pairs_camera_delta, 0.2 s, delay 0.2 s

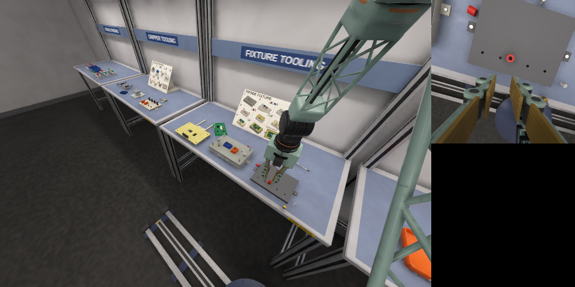R 270 177 722, -1 72 69, 84 37 -39, 28. Camera 1590, 0 -73 -68

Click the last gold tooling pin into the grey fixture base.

position x=+62 y=+58 z=-49 rotation rx=-0.5 ry=-4.0 rz=-4.0
